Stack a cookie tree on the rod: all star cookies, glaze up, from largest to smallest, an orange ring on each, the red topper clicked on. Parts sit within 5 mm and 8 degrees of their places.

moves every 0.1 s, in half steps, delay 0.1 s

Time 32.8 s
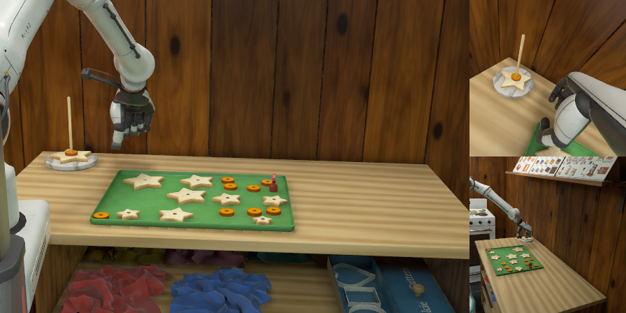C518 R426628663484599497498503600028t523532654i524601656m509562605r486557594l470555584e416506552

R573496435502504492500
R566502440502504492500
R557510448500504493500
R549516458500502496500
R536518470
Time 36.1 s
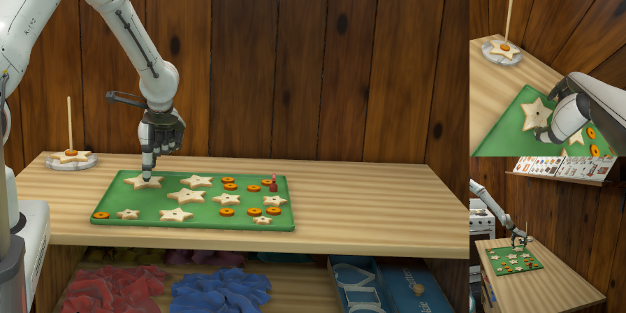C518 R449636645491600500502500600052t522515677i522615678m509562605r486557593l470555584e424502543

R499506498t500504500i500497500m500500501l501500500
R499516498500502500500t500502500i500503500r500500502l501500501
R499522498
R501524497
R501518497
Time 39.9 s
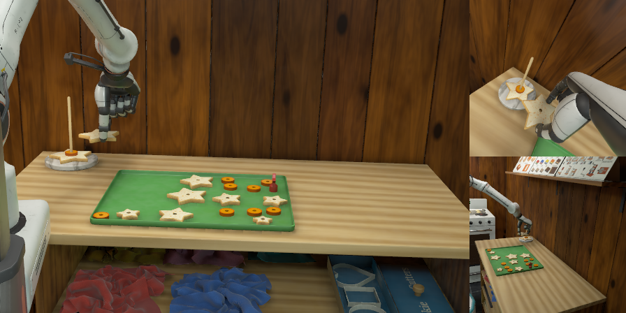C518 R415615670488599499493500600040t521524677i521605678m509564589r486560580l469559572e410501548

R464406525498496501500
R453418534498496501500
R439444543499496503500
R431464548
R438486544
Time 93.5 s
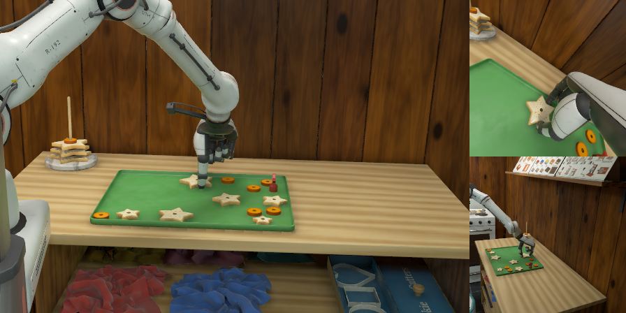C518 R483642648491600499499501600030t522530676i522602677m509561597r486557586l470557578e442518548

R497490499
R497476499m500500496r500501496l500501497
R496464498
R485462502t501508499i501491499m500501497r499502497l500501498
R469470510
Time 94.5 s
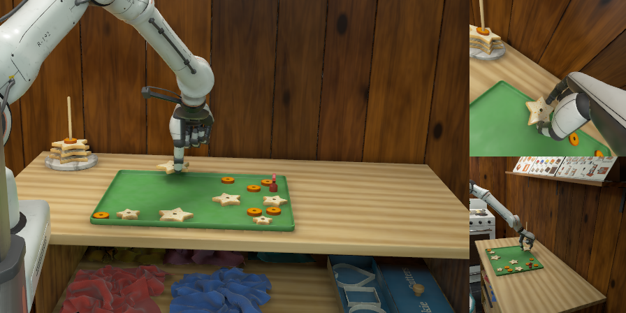C518 R464634656491600499498501600031t521530677i522602678m509564589r485560580l469559573e433512549

R398494540501496502500
R394492543
R396486541501498502500
R407466537501496502500
R417444533501496502500
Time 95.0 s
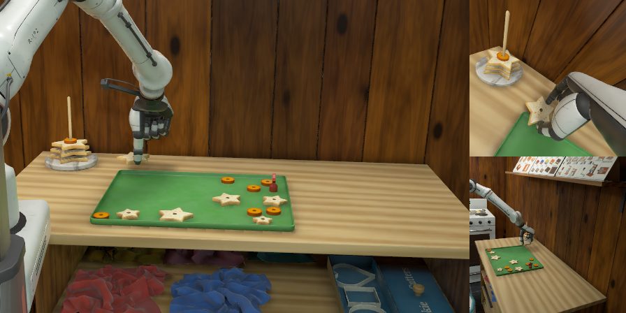C518 R436632668490599499495501600031t522530677i522602678m509564589r485560580l469559573e421511554

R433422528502496503500
R443406522
R452398518499496503500
R452398518499496503500
R447406521
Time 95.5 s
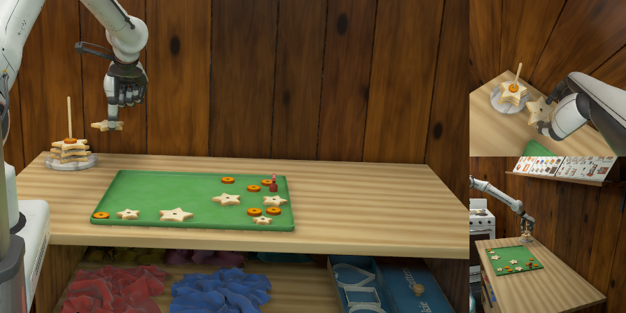C518 R419609675488599499491500600031t522530677i522602678m509564589r485560580l469559573e412504551

R436414526499496503500t501509498r500501499
R425432531
R415450534
R419474532
R430492527501498502500
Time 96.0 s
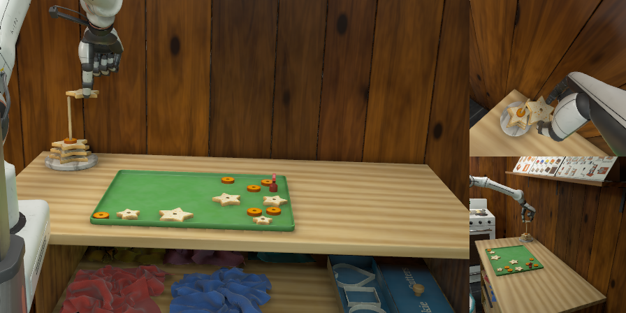C518 R400591683487599498489501599031t522531676i522602678m509564589r486561579l469559572e405503551

R451500519
R471502511
R488498503
R497498499
hold
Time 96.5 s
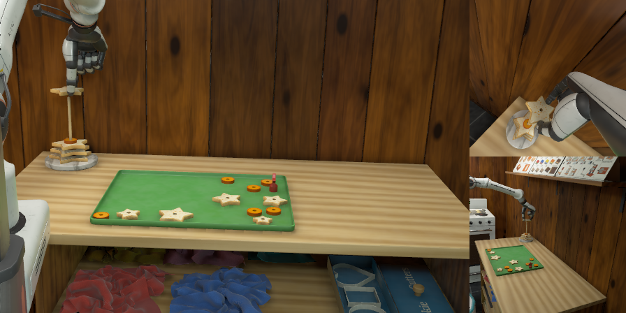C518 R390592687487599498489501599031t522531676i522602678m509564589r486561579l469559572e400506554

hold
hold
hold
R503498498
hold
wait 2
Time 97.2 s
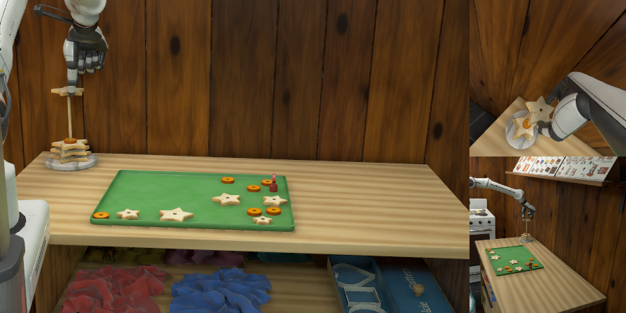C518 R390592687486599498489500599031t522531676i522602678m509564589r486561579l469559572e401506554

R501500494
R502502492
R502506492
R501510494
R501516497
R501522497t502509499i500491499
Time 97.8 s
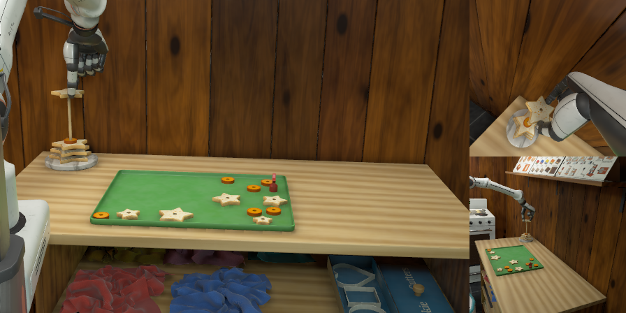C518 R391593686486599498489500599031t522531676i522602678m509564589r486561579l469559572e401506554

R499532498
R501546497
R501558497
R501566497
R501570497
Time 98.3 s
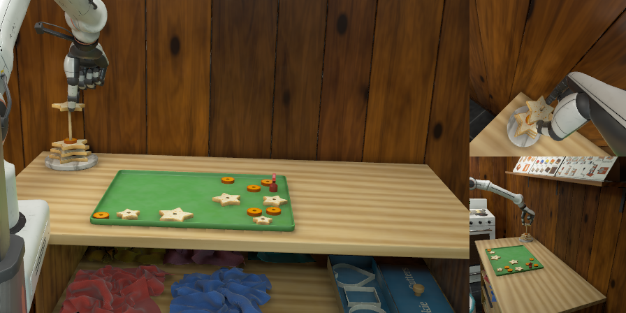C518 R391604686486599498489500599031t523531677i521602678m509564589r486561579l469559572e401508556

R501568497
R501560497
R501548497t499508499
R501534497
R499520498
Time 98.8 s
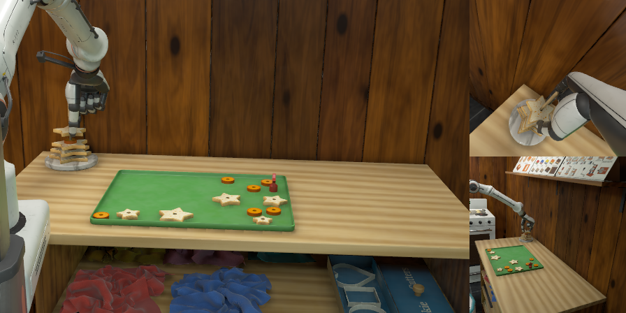C518 R391622686486599498489501599031t523531677i521602678m509564589r486561579l469559572e401514561

R499508498
hold
hold
hold
Rt499503500i501499500m500500501
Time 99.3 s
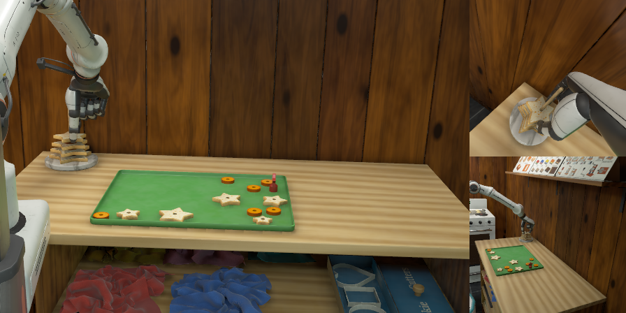C518 R391625686486599498489500599031t522531677i521602678m509564589r486561579l469559572e401515561

Rt499488503i500517503m500499505r500499502
Rt499471502i499530501m500497510r500496504l501498503
Rt500457498i500541497m500499512r500499507l501498504
Rm500499511r500498511l501498506
Rt500482496i501515497r500499509
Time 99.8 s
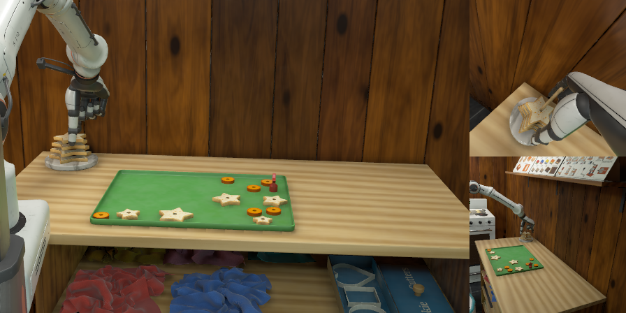C518 R391625686486599498489500599085t521495678i521641678m509562601r486558585l469557576e401515561

Rm500500503r500499507
Rl500500502
Rl500500502
Rl500500502
Rt500503501i500499500l501499504
R503490498t500511501i500494501
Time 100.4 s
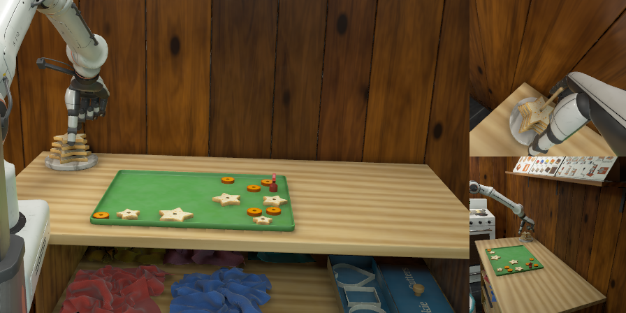C518 R391625686486599498489500599099t521485675i521647677m509562605r486557594l469556582e401515561

R505478497t500516501i500489501
R506454499t500513500i500492499
R506428499t500511500i500493499
R509404499t500513500i500492499
R511394498500502500500t500514500i500488500
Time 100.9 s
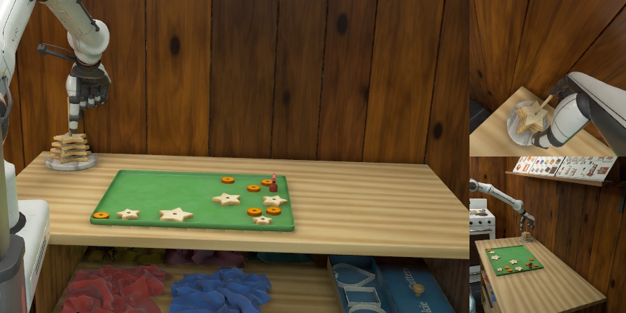C518 R392613686486599499489500599071t521504676i521632678m509562605r486557594l470555585e402512559

R520396494500506500500t500512500i500488500
R534414486498510501500t501509498i500488500
R556444479498520501500t500509492i500488493
R577468473499530503500t500509486i500488487
R590492467498536504500i502488480
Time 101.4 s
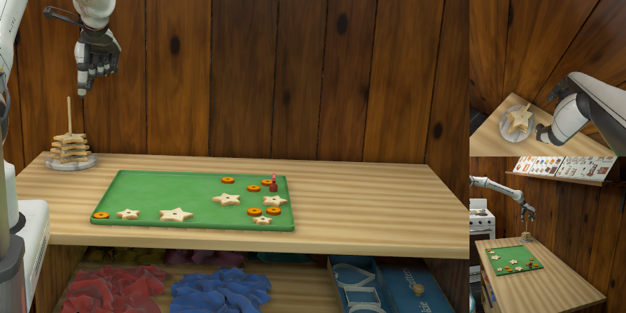C518 R402592683485599500501500600041t522524671i522610674m509562605r486557594l470555585e403503551

R594508465498538504500t500503492i500497491
R594522465499538503500t502505491i501497493
R593530468499538503500t502506493i501498497
R590536470498538501500t501503497
R587540469500538500500t501500499
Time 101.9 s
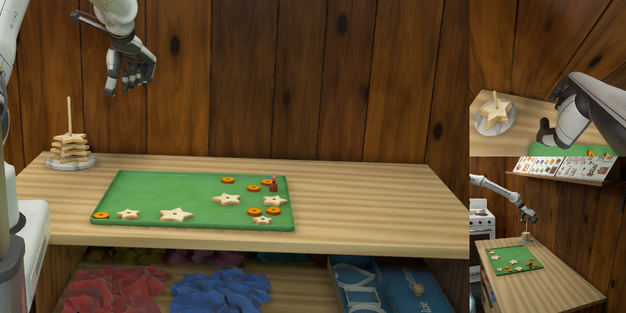C518 R426596675481598506535501594027t524533656i524600657m509562605r486557594l470555585e408497544

R587544469500540500500
R585546470501538502500t500500499
R585550470501538502500
R583550471500538500500
R582548472500538500500
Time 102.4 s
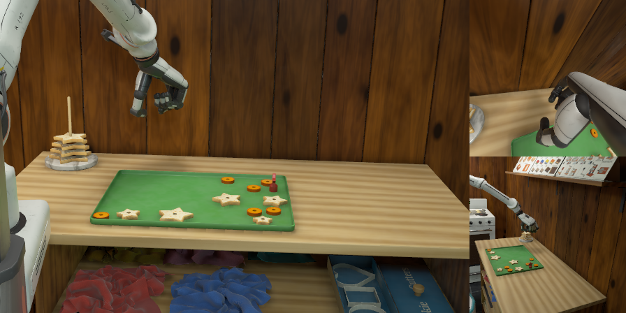C518 R450608668482597513566503575027t524532655i524600656m509562605r486557594l470555585e414498543

R583550471502540499500
R585554470503540501500
R586554472503540501500
R585554473502538499500
R588558471502540499500
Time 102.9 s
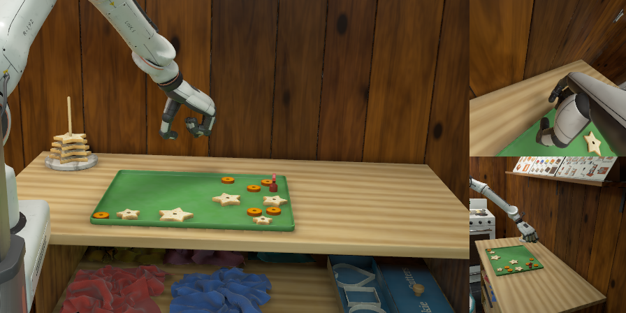C518 R473622661485597521589504546027t524532655i524600656m509562605r486557594l470555585e420503547

R583556474502536499500
R577550476502532499500
R567546479502528499500
R560544479502522499500
R549538484502516499500
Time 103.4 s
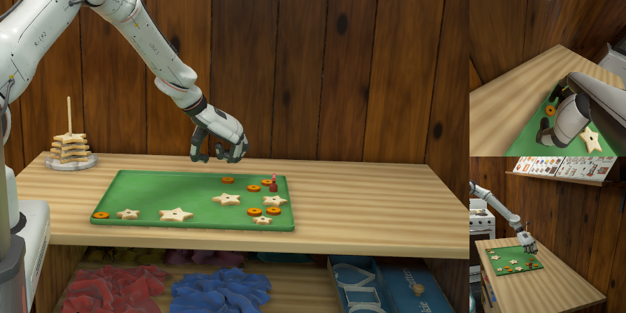C518 R494637655491596525598505518027t524532655i524600656m509562605r486557594l470555585e428513552

R533530489
R516516495
hold
R501498497501502497500
hold
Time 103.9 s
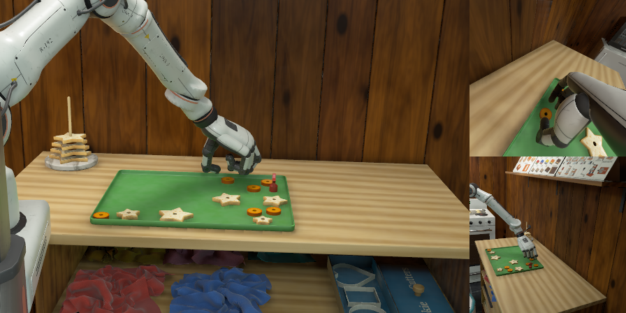C518 R501642653492596526599504513027t524532655i524600656m509562605r486557594l470555585e432518554

hold
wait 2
R497498499
R496498498
R496498498
hold
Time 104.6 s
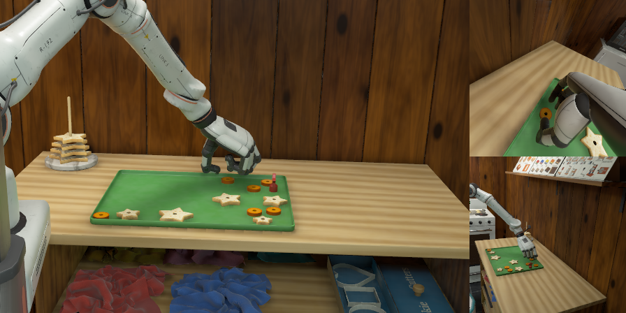C518 R501642653493596526599504513027t524532655i524600656m509562605r486557594l470555585e432518554

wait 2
R496508498
R492520495
R495526496500498500500
R498520497
R499510498500500500500
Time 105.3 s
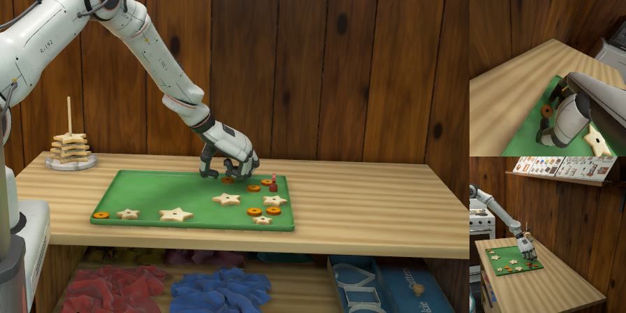C518 R500646653493596526599504513027t524532655i524600656m509562605r486557594l470555585e432520555

hold
Ri499501500
hold
Rt500505500i500498501
Rt501511500i501492501
R498500497t500513500i501489501
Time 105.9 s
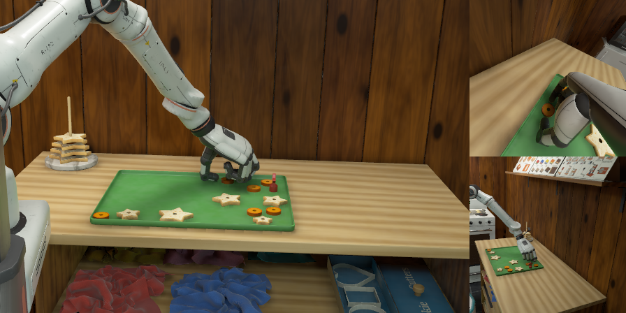C518 R500648653493596526599504513026t524533655i523600656m509562605r486557594l470555585e433521556

Ri501488500
Rt499495499i500500499
Rt500497498i500498498m500500499r500500498l500500499
Rt501500498i501498498m500500495r500500496l500500496
R499494498i500498500r500500496
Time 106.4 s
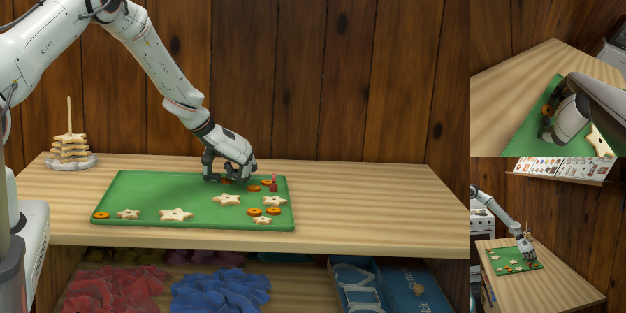C518 R500648653493596526599504513017t524539654i524592656m509562605r486557594l470555584e433521556

R499486498t501504499i501497500m500500495r500500496l501501496
R499472498i500496499m500500496r500500496l501501497
R499458498t500504499m500501496r500501496
R499438498t500505499i500496499m500501496r500501496l500501497
R496422498t500504499m500500496r500501496l500501497
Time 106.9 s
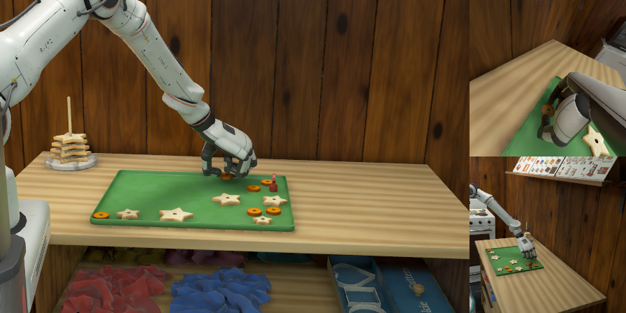C518 R500643653493596526599504513015t524540654i525590656m509562597r486557587l470556578e432518554

R487416501500494500500t501504499i500497500m500500497
R471422506500488500500i500497499m500501498r499501497l500501498
R447432514498476501500t501505498i501496498m500501497l500501498
R427438520499466503500t501506498i501495498r500501497l500501498
R418446523499462503500t501507498m500500498r500502498
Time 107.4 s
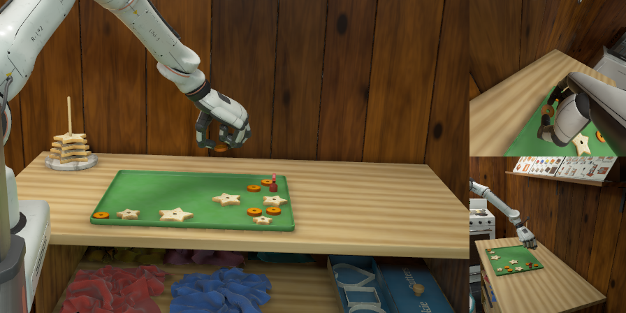C518 R493623655491596525597504523015t524540655i525590656m509563592r486559582l469558574e427507547

R412452525499460503500i501494498m500501498r500502498l500501499
R410460526499460503500t501507497
R412466525499460503500t501508497i501493498r500501499
R413470526498460504500l501500499
R413470526498460504500
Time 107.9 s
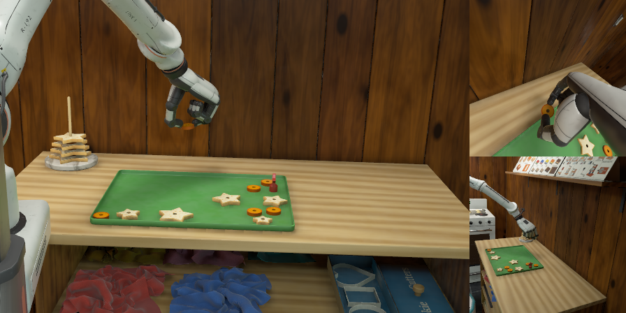C518 R470612661482596519583505555016t524540655i525590656m509564589r486560580l469560573e420499543

R413472526500460504500
R412474525500460504500
R413476526499462503500
R409476529499462503500
R408476530500460504500
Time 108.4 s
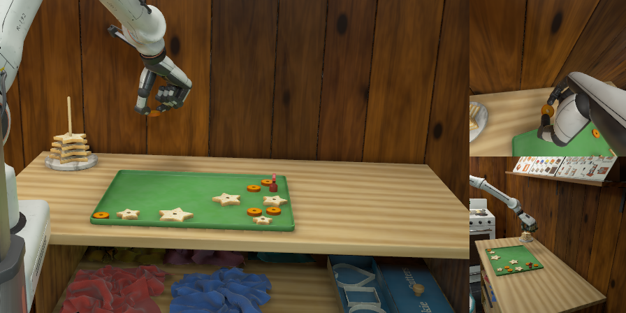C518 R446605668476597509558507581015t524540655i525590657m509564589r486561580l469559572e415498543

R408478527500460504500
R407478528499460503500
R405478529498460504500
R401478531498460504500
R399482530499462503500
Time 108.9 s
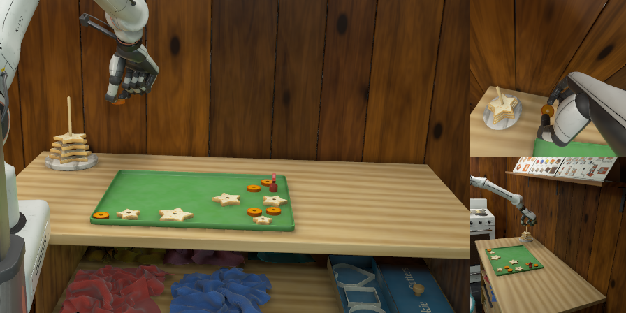C518 R421599676473596498524509597015t524540655i525590657m509564589r486561580l469559572e411502548

R395484533499464503500
R397488531499466503500
R407494528499474503500
R422500523501484502500
R450502515501492502500
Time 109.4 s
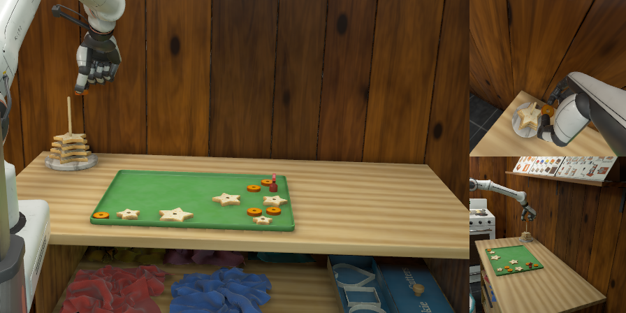C518 R394596684475596488493511599015t524540655i525590657m509564589r486561580l469559572e405511558

R471504506
R488502503
Rt501506498i500495498r499501499
Rt501504499i500497499m500499501r499500500l500500501
R501498497501500502500m500499502r500499502l501499502
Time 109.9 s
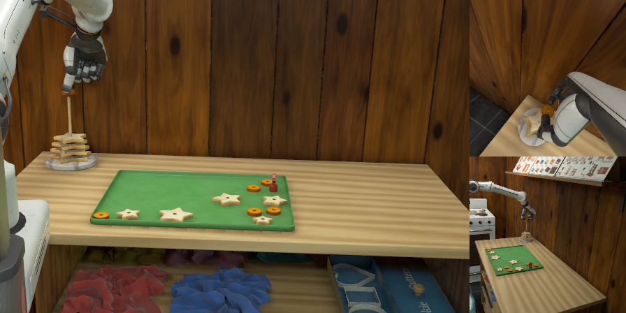C518 R386597686475596487489511599016t524540655i525590657m509564589r486561579l469559572e402514560

Rm500499503r500499503l501499503
Rm500499503l501499502
hold
hold
R501498497
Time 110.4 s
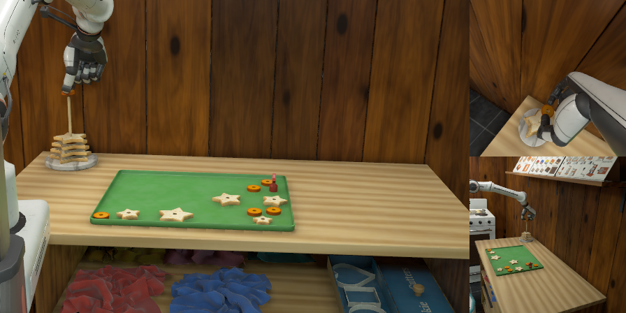C518 R386597686474596487489510599015t525540655i525590657m509562593r486560582l469558575e402513560

hold
R502498499
hold
R501498497
hold
R501502497
R501508497
R501516497
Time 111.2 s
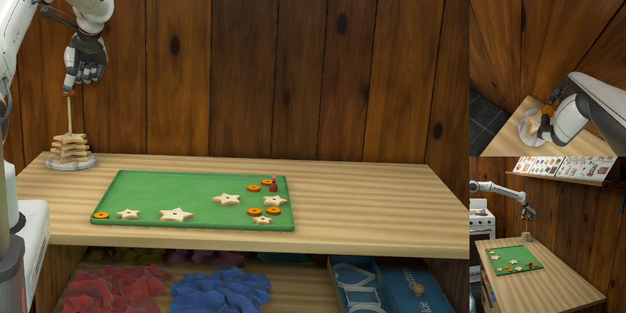C518 R387598686474596487489510599015t525540655i525590657m509562593r486560582l469558575e402513560

R501522497
R502534499
R502550499
R501566497m500500501r500500501l501500501
R501576497
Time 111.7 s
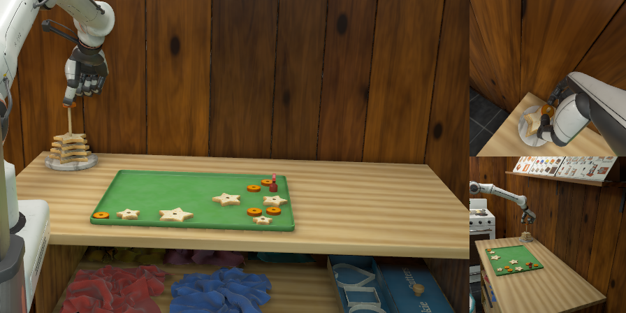C518 R387608686474596487489511599015t525540655i525590657m509562593r486560583l469558575e403516562

R499574498t501505498i501496498m500501499r500500499l501500500
R499568498i501495498m500501498r500501498l500500498
R501554497t500506498i501494498m500501497r500501497l500501498
R501536497t500507497m500500497l500501498
R501514497t500508497i501493497m500500498r500501498
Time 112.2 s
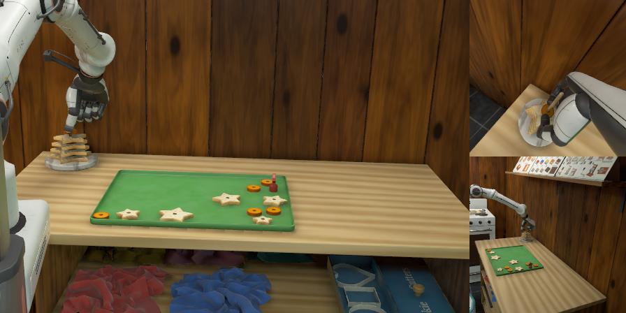C518 R387626686474596487489511599015t525540655i525589657m509564591r486561581l469559574e403522566

Rt501507497i501494497
R499500498t500505498i500496498
Rt500504499i500497499m500500501r499499501l501500501
Rm500500502r500499502l501499502
Rt500502499i500498499m500500501r500500501l500500501
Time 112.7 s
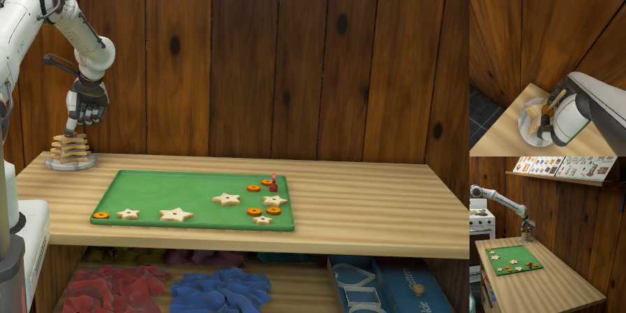C518 R387628686474596487489510599015t525540655i525590657m509563590r486561581l469559573e403523566

Rt501500500i500499500m500500499r500501499l500500499
Rt500499500i500501500r500501498
Rt500498500i500502500
Rt500497500i500503500
Rt500497500i500503500
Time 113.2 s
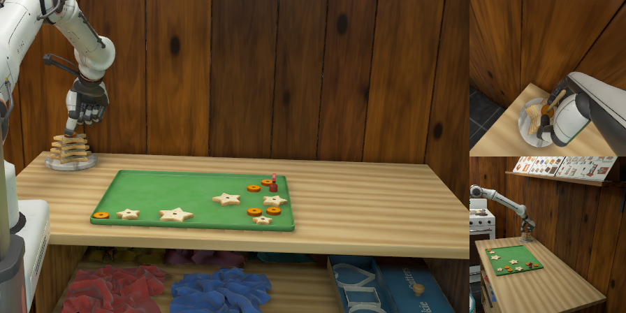C518 R387627686474596487489510599017t525539655i525591657m509563590r486561580l469559573e403523566

Rt499492500i499509499m500499507r500499502l500500504
Rt499494500i499508500m500499508r500497509l501498505
Rt499496499i499506500m500500509r500499507l501497508
Rm500500508r500499503l501498506
Rm500499507r500500503l500500504
